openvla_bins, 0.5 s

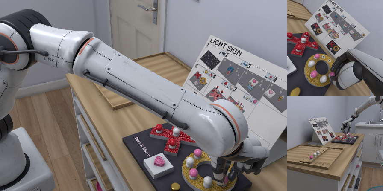R 214 211 724, 1 84 55, 70 -40 59, 13, tips 21 48 176, 34 84 177, 9 82 178, -14 61 79, -31 60 72. Base. Camera 639, 0 -84 -54

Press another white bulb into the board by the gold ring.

128 115 119 128 128 128 56 128 122 128 128 135 128 128 136 128 128 126 134 129 125 134 128 128 128
